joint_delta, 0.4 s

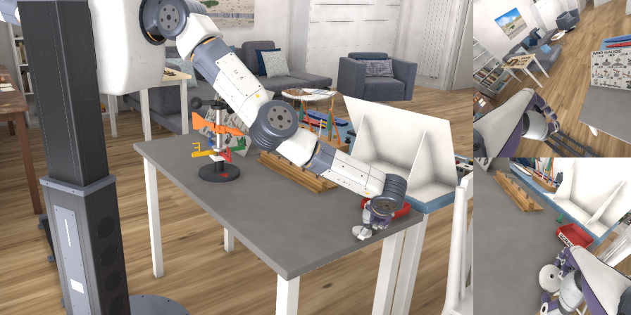R joints -7 46 36 30 89 -68 -80, 264 -675 5, 0 26 -97, 100 1 0, 38, tips 15 11 113, 15 83 114, 6 44 74, -10 40 66, -21 39 59. L joints 49 102 -26 128 85 -75 57, 419 402 513, 5 -13 -99, -94 -35 0, 0, tips 15 -38 125, 16 -56 126, 6 -44 74, -10 -40 66, -22 -39 59. Torso joints 810. Base. Camera -754 -812 598, 82 44 -36, 47 -88 0

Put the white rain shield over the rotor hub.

R524506493461498500477492t501506494i501495493m500500501r500500500l500501499 L499498502500499498501501t499500500i500500500m500500500r500500499l500500500 B500500500
